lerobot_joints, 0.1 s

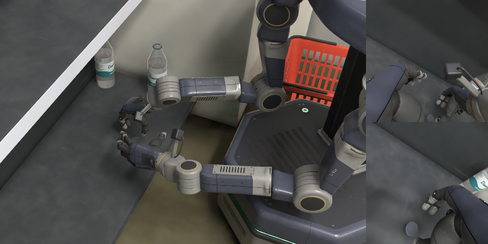R joints 36 0 -24 95 -27 -69 49, 426 -357 64, 0 0 -100, 54 -84 0, 50, tips 15 14 125, 24 79 126, 6 79 125, -10 40 66, -21 39 59. L joints -38 21 7 62 72 -39 -5, 444 -229 162, -31 -89 -34, -94 33 0, 96, tips 15 12 123, 21 -106 124, 4 -106 125, -13 -107 122, -28 -104 102. Torso joints 31. Camera 776 730 1224, -30 -64 -70, -92 39 4
{"right_j1.pos": 36.3, "right_j2.pos": 0.3, "right_j3.pos": -24.3, "right_j4.pos": 94.6, "right_j5.pos": -27.3, "right_j6.pos": -69.5, "right_j7.pos": 49.5, "right_grip.pos": 53, "right_thumb_x.pos": 14.6, "right_thumb_y.pos": 14.0, "right_thumb_z.pos": 124.5, "right_index_x.pos": 23.7, "right_index_y.pos": 79.4, "right_index_z.pos": 125.7, "right_middle_x.pos": 6.0, "right_middle_y.pos": 79.4, "right_middle_z.pos": 125.1, "right_ring_x.pos": -9.8, "right_ring_y.pos": 40.2, "right_ring_z.pos": 66.1, "right_little_x.pos": -21.4, "right_little_y.pos": 39.3, "right_little_z.pos": 59.3, "left_j1.pos": -38.2, "left_j2.pos": 20.6, "left_j3.pos": 7.2, "left_j4.pos": 62.0, "left_j5.pos": 71.7, "left_j6.pos": -38.8, "left_j7.pos": -5.0, "left_grip.pos": 100, "left_thumb_x.pos": 15.1, "left_thumb_y.pos": 12.0, "left_thumb_z.pos": 123.1, "left_index_x.pos": 21.1, "left_index_y.pos": -105.6, "left_index_z.pos": 124.2, "left_middle_x.pos": 4.0, "left_middle_y.pos": -106.2, "left_middle_z.pos": 125.3, "left_ring_x.pos": -12.5, "left_ring_y.pos": -106.9, "left_ring_z.pos": 121.5, "left_little_x.pos": -28.1, "left_little_y.pos": -104.4, "left_little_z.pos": 102.2, "t1.pos": 30.9}

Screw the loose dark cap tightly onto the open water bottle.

{"right_j1.pos": 36.0, "right_j2.pos": -1.0, "right_j3.pos": -24.0, "right_j4.pos": 90.6, "right_j5.pos": -29.0, "right_j6.pos": -64.3, "right_j7.pos": 52.5, "right_grip.pos": 52, "right_thumb_x.pos": 14.8, "right_thumb_y.pos": 13.8, "right_thumb_z.pos": 124.5, "right_index_x.pos": 23.8, "right_index_y.pos": 79.6, "right_index_z.pos": 125.7, "right_middle_x.pos": 6.0, "right_middle_y.pos": 79.5, "right_middle_z.pos": 125.1, "right_ring_x.pos": -10.5, "right_ring_y.pos": 40.2, "right_ring_z.pos": 65.8, "right_little_x.pos": -21.0, "right_little_y.pos": 38.5, "right_little_z.pos": 59.3, "left_j1.pos": -38.2, "left_j2.pos": 20.6, "left_j3.pos": 7.2, "left_j4.pos": 61.9, "left_j5.pos": 71.8, "left_j6.pos": -38.8, "left_j7.pos": -5.0, "left_grip.pos": 100, "left_thumb_x.pos": 15.0, "left_thumb_y.pos": 12.0, "left_thumb_z.pos": 123.1, "left_index_x.pos": 21.1, "left_index_y.pos": -105.6, "left_index_z.pos": 124.2, "left_middle_x.pos": 4.0, "left_middle_y.pos": -106.2, "left_middle_z.pos": 125.3, "left_ring_x.pos": -12.6, "left_ring_y.pos": -106.9, "left_ring_z.pos": 121.5, "left_little_x.pos": -28.2, "left_little_y.pos": -104.3, "left_little_z.pos": 102.2, "t1.pos": 30.9}
